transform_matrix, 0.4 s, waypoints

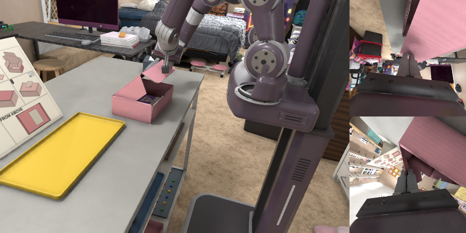R 495 -80 926, 34 86 -37, -73 0 -68, 7. L 392 -30 986, 14 -71 -69, 99 7 12, 5. Base. Camera 127 912 1283, 20 -86 -47, -96 -28 10
right matrix: 0.588 -0.733 0.343 0.495 -0.504 0.000 0.864 -0.080 -0.633 -0.681 -0.369 0.926; gripper: 0.007
left matrix: 0.038 0.990 0.139 0.392 0.702 0.072 -0.708 -0.030 -0.711 0.124 -0.692 0.986; gripper: 0.005
base: 0.000 0.000 0.000

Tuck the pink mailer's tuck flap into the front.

right matrix: 0.570 -0.748 0.339 0.496 -0.510 0.001 0.860 -0.081 -0.644 -0.663 -0.381 0.925; gripper: 0.004
left matrix: 0.033 0.990 0.137 0.400 0.708 0.074 -0.703 -0.030 -0.706 0.120 -0.698 0.974; gripper: 0.008
